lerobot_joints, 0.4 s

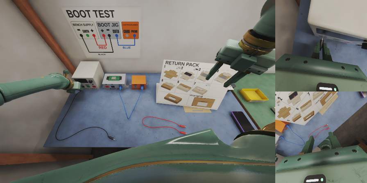R joints 130 88 -100 138 -120 134 -129, 277 -351 354, 0 0 -100, -74 -67 0, 50. L joints 85 39 -117 67 93 -39 35, 615 309 49, 40 -8 -91, -22 -98 -1, 10. Torso joints 376. Base. Head -13 55. Camera 123 -16 602, 56 -13 -82, -22 -97 0
{"right_j1.pos": 130.3, "right_j2.pos": 88.2, "right_j3.pos": -99.9, "right_j4.pos": 138.0, "right_j5.pos": -119.5, "right_j6.pos": 133.6, "right_j7.pos": -129.1, "right_grip.pos": 45, "left_j1.pos": 85.2, "left_j2.pos": 38.6, "left_j3.pos": -117.3, "left_j4.pos": 67.4, "left_j5.pos": 93.1, "left_j6.pos": -39.1, "left_j7.pos": 35.4, "left_grip.pos": 9, "t1.pos": 376.1, "forward.pos": 0.0, "left.pos": 0.0, "turn_left.pos": 0.0, "pan.pos": -12.9, "tilt.pos": 55.1}

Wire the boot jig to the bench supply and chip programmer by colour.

{"right_j1.pos": 130.3, "right_j2.pos": 88.2, "right_j3.pos": -100.0, "right_j4.pos": 137.9, "right_j5.pos": -119.6, "right_j6.pos": 133.5, "right_j7.pos": -129.2, "right_grip.pos": 45, "left_j1.pos": 84.9, "left_j2.pos": 38.1, "left_j3.pos": -116.8, "left_j4.pos": 66.4, "left_j5.pos": 93.6, "left_j6.pos": -39.0, "left_j7.pos": 34.5, "left_grip.pos": 0, "t1.pos": 376.1, "forward.pos": 0.0, "left.pos": 0.0, "turn_left.pos": 0.0, "pan.pos": -12.9, "tilt.pos": 55.0}
